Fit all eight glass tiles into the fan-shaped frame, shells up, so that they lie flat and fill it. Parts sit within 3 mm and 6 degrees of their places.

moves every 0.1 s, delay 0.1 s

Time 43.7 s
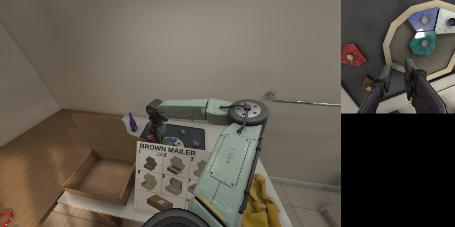C538 R475640357500600500578500438022e551558312

R459501496500505500500
R462502496500504501500
R472503498500503501500
R481503498500502500500
R491504499
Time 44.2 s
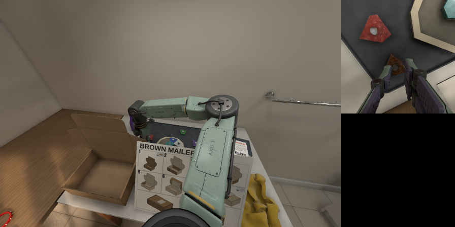C538 R458642355500600500574500432022e538558320

R497504500
R500503500
R500501500
hold
hold
R500506501
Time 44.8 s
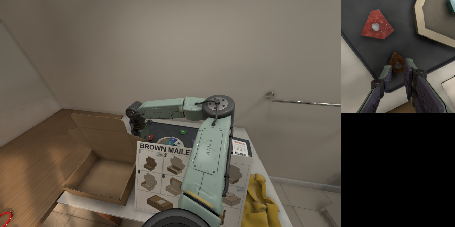C538 R457643355500600500574500432022e538559321

R500511501
R499512500
R500510500
R500507500
R500505500
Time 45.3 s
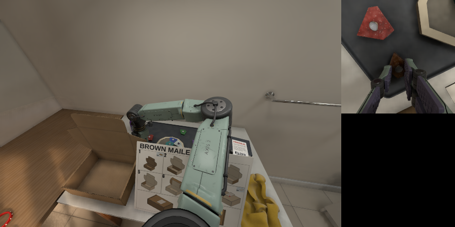C538 R457648356500600500574500432022e537562322

R500503500
hold
R500502500500501500487
hold
hold
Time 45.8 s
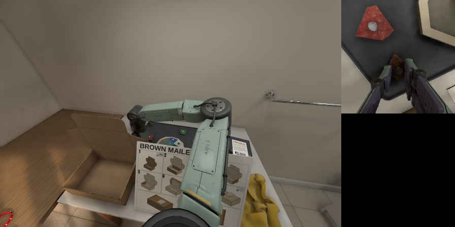C538 R457648356500600500573500432020e537562322

R500502500
hold
hold
R500502500500500501497
hold
hold
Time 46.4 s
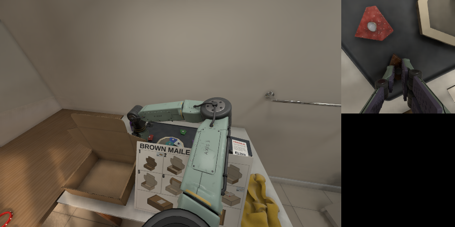C538 R457648356499600500573501432012e537562322

hold
hold
R501492500500493500500
R504482501500485500500
R511475504500477500500
R518477507500470500500
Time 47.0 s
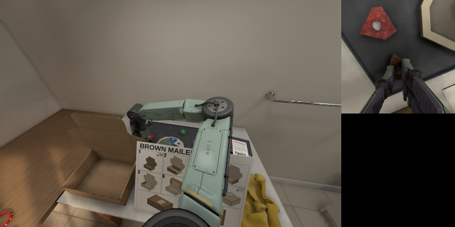C538 R458643356499600500582500443012e540560320

R523486509500465500500
R525496509500462500500
R526500509500461500500
R525500510500461500500
R526500510500461500500
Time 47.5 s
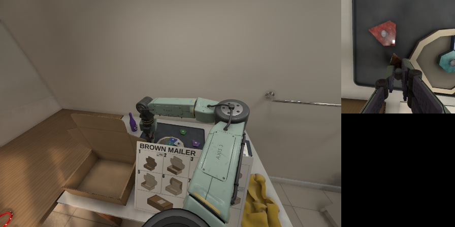C538 R471638361499600500600501507012e549562315

R526501510500460499500
R527500510500460499500
R525500509500461500500
R524501509500463500500
R522502508500466500500
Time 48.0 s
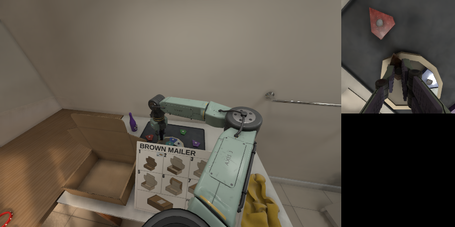C538 R485639366500600499570501572012e556566311

R517503506500473500500
R511504504500481499500
R505505502500490499500
R502505501
R500503500500499500500
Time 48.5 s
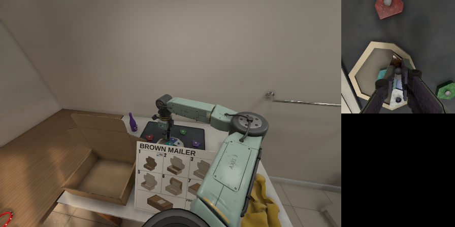C538 R491641368500600499540501592012e559568310

hold
hold
hold
R500501500
R499503500
R499504500
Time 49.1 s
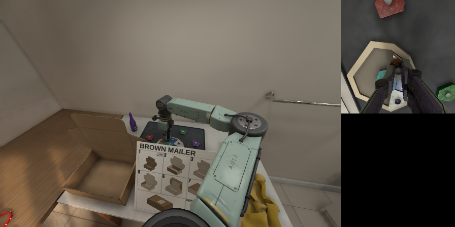C538 R491641368500600499539500592012e558569310

R500505500
R501505499
R502505499
R501505500
R500504500
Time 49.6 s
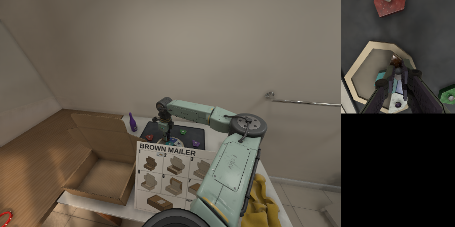C538 R491644368500600499539500592012e559570310

R500503500
R500502500
hold
hold
hold
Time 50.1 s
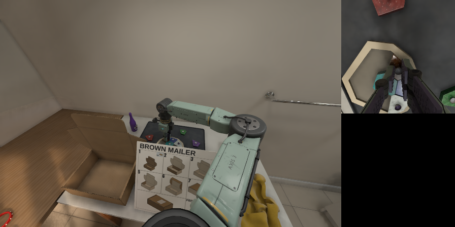C538 R491645368500600499539501592012e559570310

R500500500500500500505
hold
hold
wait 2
R500499500
R500497500500500500505
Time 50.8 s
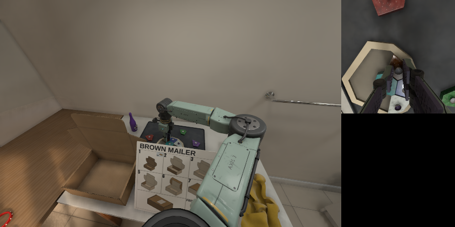C538 R491645368500600499539501592017e559570310

R501492500500503500500
R502488499500507500500
R507489495500511500500
R513492491500514500500
R517496489500517500500
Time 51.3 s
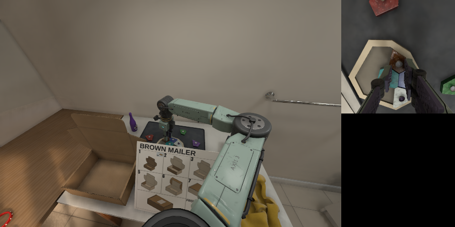C538 R494640366500600499553500585022e561567307

R517499489500519500500
R517500488500519500500e515500484
R518500488500519500500e515499483
R519500488500519500500
R518500488499519500500
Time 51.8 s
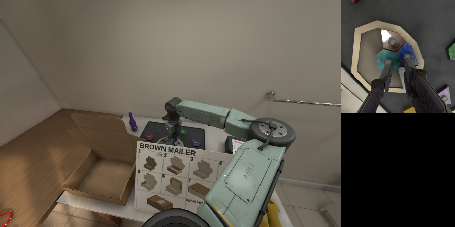C538 R504640360500600500579500562022e569565298

R519501487499519500500
R518501487500519500500
R518500488500519500500
R518500489500519500500
R519500488500520500500
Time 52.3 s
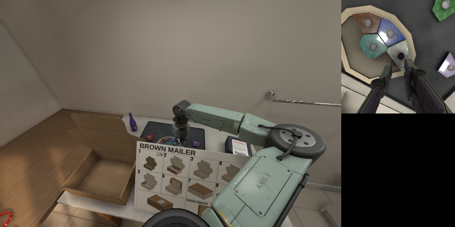C538 R514640353500600500596500530022e575563289

R518500488500519500500
R518500488499519500500
R518500488499519500500
R518500488500519500500
R517500488500519500500
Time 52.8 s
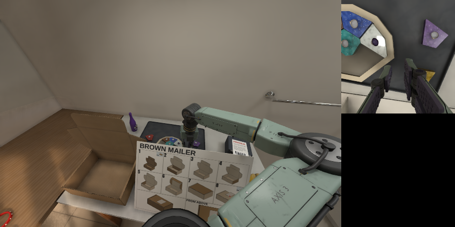C538 R523640347499600500600501494022e580560278

R518500488500519500500
R518500488500518500500
R517501489500517500500
R515502490500517500500
R511503492499513500500
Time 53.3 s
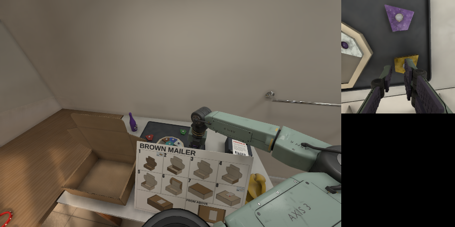C538 R533640341499600500592501461022e583558268

R508503494499509500500
R504504497500505500500
R502505499
hold
hold
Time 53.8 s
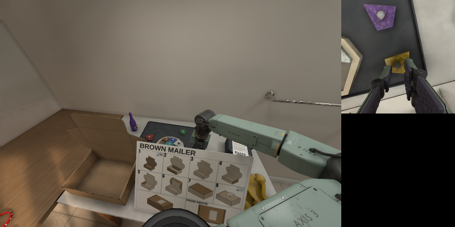C538 R535642339499600500588501453022e584558266

hold
R499506501
R498511502500500499500
R499512501
R500509500
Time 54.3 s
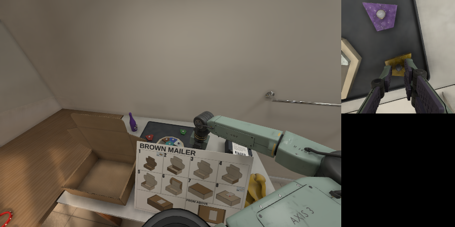C538 R535646339500600500588500453022e584560268

R500507500
R500506500
R500504500
hold
R500502500500500500490
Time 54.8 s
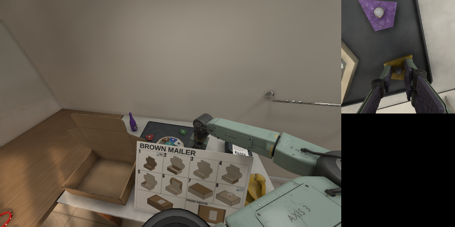C538 R535648340500600500588500453022e584561268

R500502500500500500490
R500502500500500500490
R500502500500500500492
hold
hold
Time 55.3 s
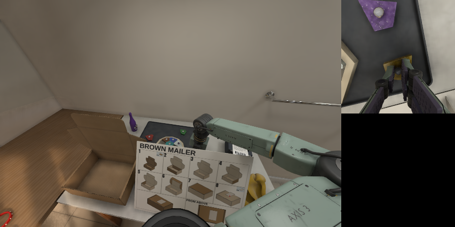C538 R535648340500600500588500453011e584561268

hold
hold
R497491501500502500500
R493481502500505500500e498493501
R482476508500509500500
R470478513500512500500
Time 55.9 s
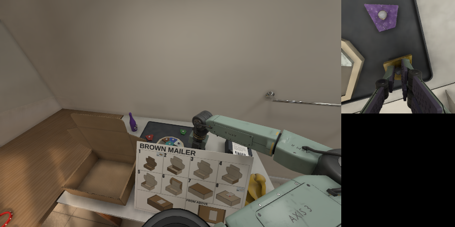C538 R531642341500600500584500446011e583558270

R463486516500513500500
R459495517500514500500
R460501517500514500500
R465503515500513500500
R473503511500511500500
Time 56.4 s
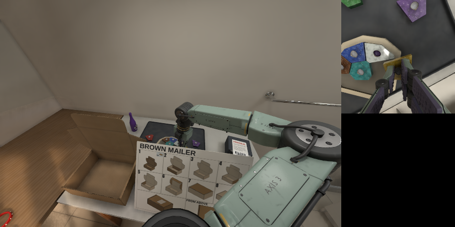C538 R510639349500600500568500427011e573555288

R483502508500507500500
R492503504
R497505501501501501500
hold
hold
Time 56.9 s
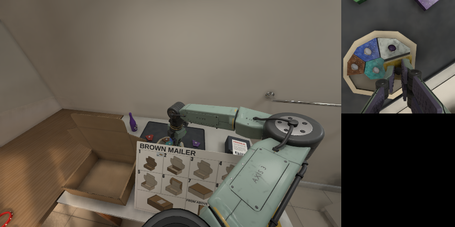C538 R505641352500600500563500423011e570556293

hold
R501502500
R502504500500501500500
R501505500
R500505500
R499505501
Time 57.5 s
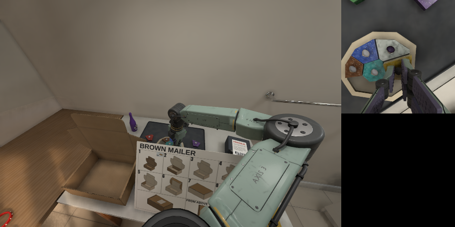C538 R506643352500600500562500422011e571557293

R499505502
R500504502
R500503501
R500502500
R500502500
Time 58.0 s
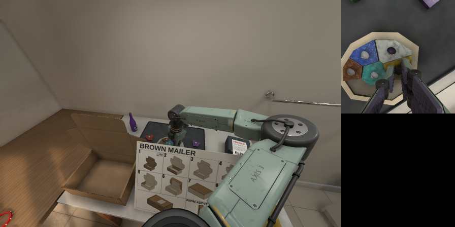C538 R506645352500600500563500422011e570558294

hold
hold
hold
R500500500500500500505
hold
hold
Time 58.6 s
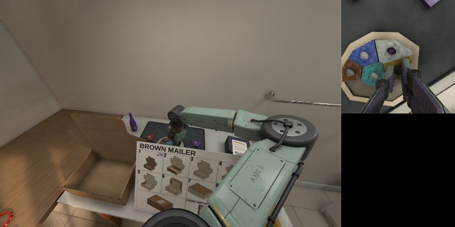C538 R506645352500600500563500422014e570558294

hold
R500499500
hold
R501495500500500500506
R501490502
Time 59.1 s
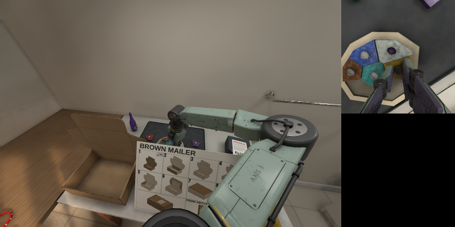C538 R506644352500600500563500422016e570558293

R504488510500499500500
R509490523
R514495533499498500500
R516498538
R517500540500498499500
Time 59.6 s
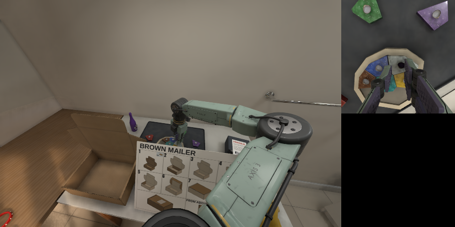C538 R511640365499600499564500423022e568559297

R516500541
R516501539501498500500
R515502537
R512503530501499500500
R509503521501499499500
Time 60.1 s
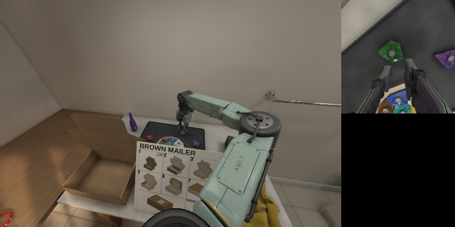C538 R519641385499600499566500425022e561565306

R506503513
R502504506
R500504501
hold
R500501500
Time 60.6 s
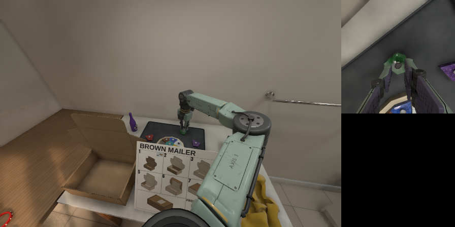C538 R521643388500600500567500426022e560566308

hold
R500500500
R500503500
R500508501
R500512501
R500511501
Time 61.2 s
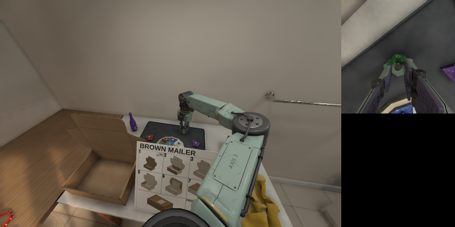C538 R521646388500600500567500426022e560568309

R500509501
R500507500
R500505500
hold
R500502500500500500490
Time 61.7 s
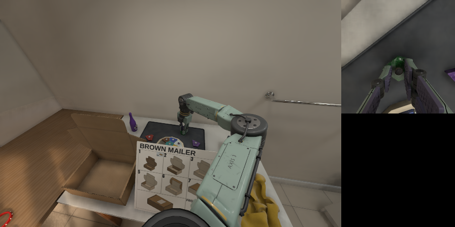C538 R521648389500600500567500426022e559569309

R500502500500500500490
R500502499500500500490
R500502499500500500492
hold
hold
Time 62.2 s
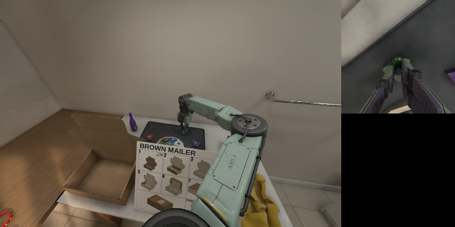C538 R521648389500600500567500426011e560569309

hold
hold
R498491498500503500500
R494481495500506500500
R483475487500511500500
R471477479500514500500
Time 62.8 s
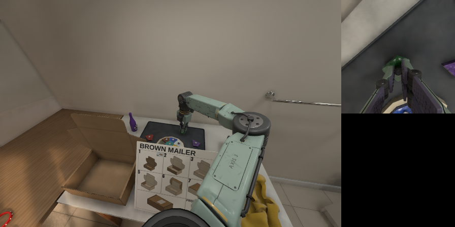C538 R517642386500600500560500420011e560565308

R463486473500516500500
R460496471500518500500
R459500470499518501500e496492501
R460500470499517501500
R461501471500517500500
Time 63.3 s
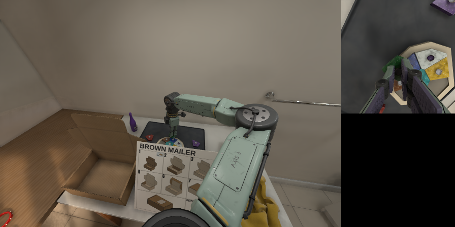C538 R496639370500600500532500405011e558557307

R466502474500516500500
R474503480499513501500
R483503487499509501500
R491504494
R497504499
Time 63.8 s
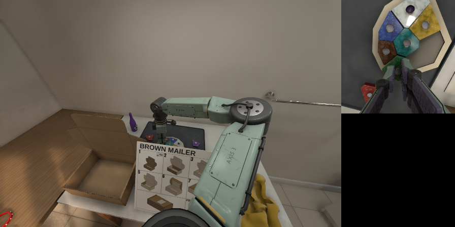C538 R484640361500600500512500401011e554555309

R500503500
hold
hold
hold
R500504500
R501508500
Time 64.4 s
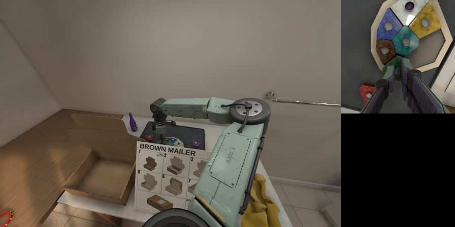C538 R484642361499600500512500401011e554555309

R501509500
R501506501
R501504501
R500503500
R500503500
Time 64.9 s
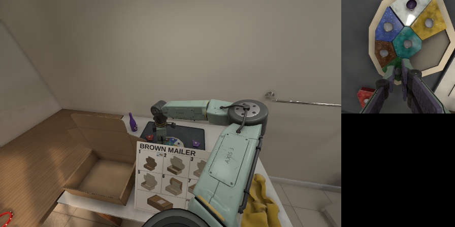C538 R485645361500600500512500401011e554557310

R499502500
hold
hold
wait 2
R500500500500500500505
hold
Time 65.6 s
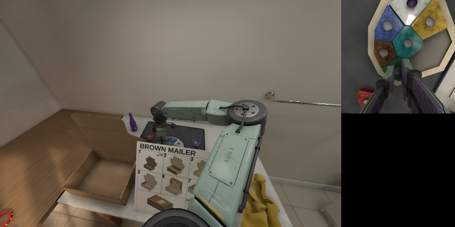C538 R484646361500600500513500401011e554557310

hold
hold
hold
R500499500
R500497500500501500506
R499492501
